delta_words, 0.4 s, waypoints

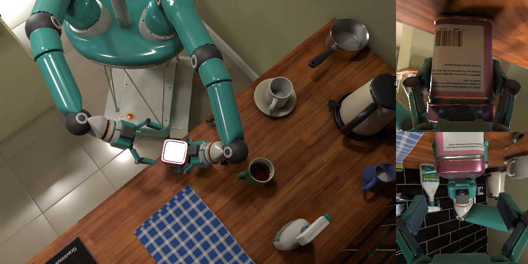R -112 980 293, 86 50 -13, 15 0 99, 96. L -56 1078 284, -71 69 11, -15 0 -99, 73. Camera 1139, 1 95 32, 100 -1 0

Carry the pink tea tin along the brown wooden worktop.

R right 0 tipaway 0 L right 1 down 5 ccw 1 close 10
